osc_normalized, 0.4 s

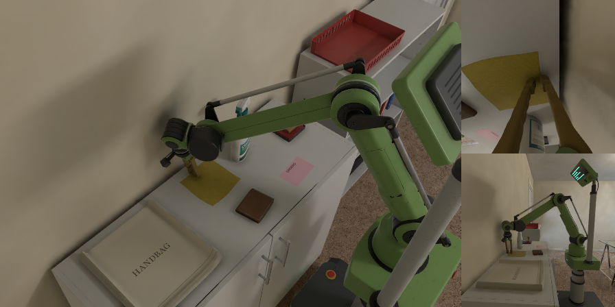R 733 291 19, 1 -28 -96, 100 4 0, 11. Camera -21 1006 1258, 43 -52 -74, -75 -66 4

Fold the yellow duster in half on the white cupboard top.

[-0.011, 0.001, -0.002, 0.000, 0.000, 0.000, 1.00]
